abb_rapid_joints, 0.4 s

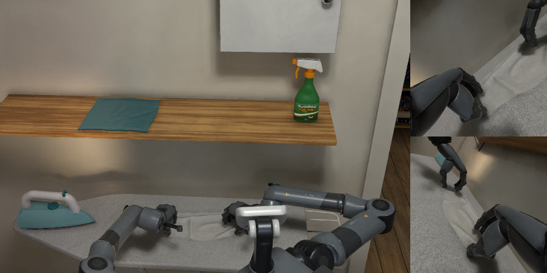R joints -34 89 32 134 -127 44 -132, 468 -281 911, 32 2 -95, 95 4 32, 37, tips 19 17 125, 26 70 125, 6 70 125, -15 70 121. L joints 92 42 -90 81 -89 26 -168, 614 -109 911, 16 -20 -97, -63 73 -26, 31, tips 15 -22 124, 26 -70 125, 6 -70 124, -15 -70 121. Torso joints 554. Camera -562 665 2200, 65 -53 -54, -64 -77 -2
T_ROB_R: MoveAbsJ [-33.9,88.7,31.8,134.3,-127.0,44.0,-131.6], vmax, fine, tool0;
T_ROB_R: g_MoveTo 37.1;
T_ROB_R: Set_thumb [19.5,16.6,124.8];
T_ROB_R: Set_index [25.6,70.4,125.0];
T_ROB_R: Set_middle [5.6,70.1,124.7];
T_ROB_R: Set_ring [-14.7,70.2,120.6];
T_ROB_L: MoveAbsJ [91.5,42.5,-89.5,81.3,-88.8,25.6,-167.6], vmax, fine, tool0;
T_ROB_L: g_MoveTo 31.4;
T_ROB_L: Set_thumb [15.1,-22.1,123.6];
T_ROB_L: Set_index [25.6,-69.6,124.7];
T_ROB_L: Set_middle [5.6,-70.4,124.5];
T_ROB_L: Set_ring [-14.6,-69.9,120.9];
Set_torso [554.3];

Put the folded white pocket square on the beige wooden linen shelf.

T_ROB_R: MoveAbsJ [-28.3,95.3,31.7,131.6,-122.4,52.2,-123.6], vmax, fine, tool0;
T_ROB_R: g_MoveTo 31.1;
T_ROB_R: Set_thumb [17.3,22.7,123.5];
T_ROB_R: Set_index [25.2,70.4,125.0];
T_ROB_R: Set_middle [5.6,70.2,124.8];
T_ROB_R: Set_ring [-14.2,70.3,120.5];
T_ROB_L: MoveAbsJ [94.9,39.5,-88.9,77.0,-86.8,31.3,-165.5], vmax, fine, tool0;
T_ROB_L: g_MoveTo 30.7;
T_ROB_L: Set_thumb [16.4,-22.4,123.6];
T_ROB_L: Set_index [25.7,-69.5,124.7];
T_ROB_L: Set_middle [5.6,-70.7,124.7];
